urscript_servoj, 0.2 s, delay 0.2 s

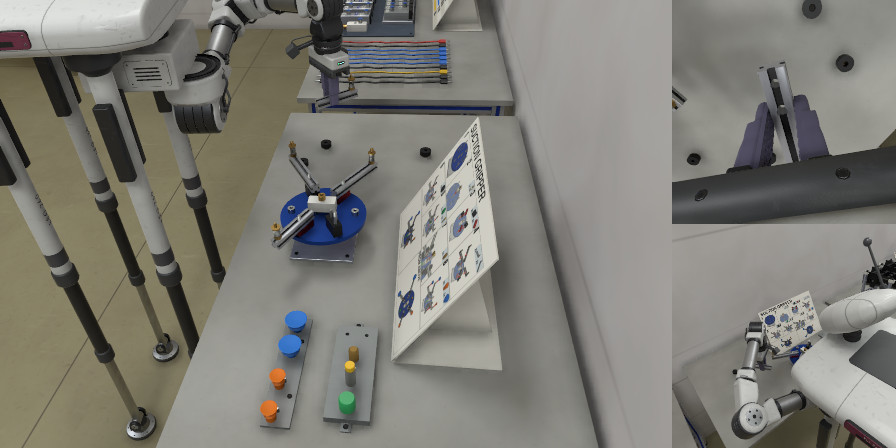R joints -88 107 62 130 59 99 -81, 536 94 209, 0 0 -100, -54 84 0, 20. Torso joints 608. Base. Camera 607 -1133 820, -5 77 -63, 100 2 -5
servoj([-1.5398, 1.8606, 1.0786, 2.2749, 1.0287, 1.7331, -1.4196])
rq_move(209)
set_torso([0.608])
set_base([0.000, 0.000, 0.0000])

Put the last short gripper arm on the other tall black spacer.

servoj([-1.3600, 1.8829, 1.0702, 2.3059, 1.0058, 1.7050, -1.3271])
rq_move(254)
